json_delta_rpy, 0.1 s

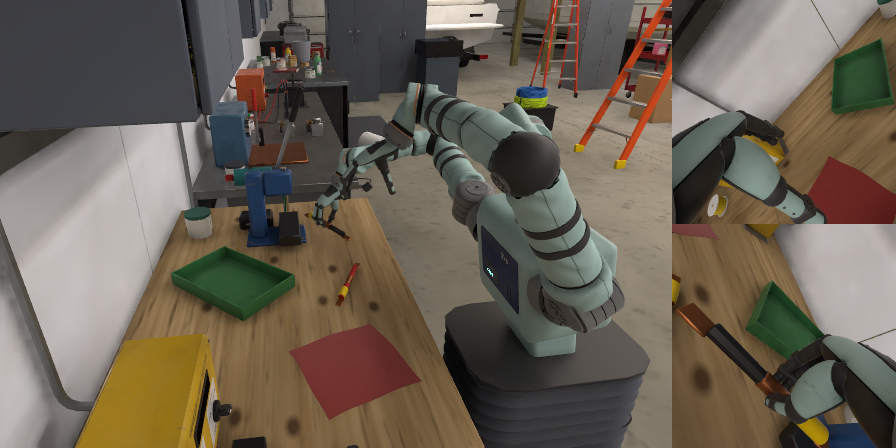R 463 -404 134, 5 -9 -99, 90 44 1, 9, tips 12 29 104, 18 50 105, 4 51 105. L 404 -34 373, 0 0 -100, -100 0 0, 81, tips 13 10 103, 18 -89 104, 3 -90 105. Camera 566 845 727, -10 -90 -43, -99 12 -3

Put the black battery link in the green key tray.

{"right": {"position": {"x": 17.9, "y": 14.2, "z": -1.6}, "rotation": {"roll": -0.1, "pitch": 0.2, "yaw": 0.3}, "grip": 0.00}}
